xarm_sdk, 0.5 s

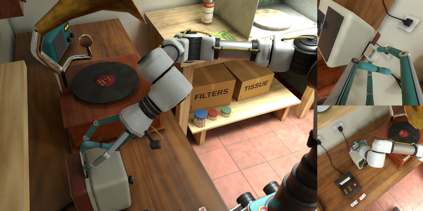R 787 -146 194, 79 -2 -62, 62 0 79, 62, tips 0 53 154, 26 14 201, -26 14 201. Camera 782 322 794, -27 -68 -68, -93 37 0
arm.set_servo_cartesian([787.2, -145.7, 194.5, 128.2, 0.7, 88.9])
arm.set_gripper_position(303)
arm.move_thumb(0.0, 52.9, 154.0)
arm.move_index(26.4, 14.1, 201.5)
arm.move_middle(-26.5, 13.8, 201.4)

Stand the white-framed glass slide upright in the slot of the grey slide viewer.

arm.set_servo_cartesian([786.8, -145.8, 167.4, 128.2, 0.7, 88.9])
arm.set_gripper_position(232)
arm.move_thumb(0.0, 53.0, 153.8)
arm.move_index(19.0, 12.3, 200.3)
arm.move_middle(-18.6, 12.4, 200.2)
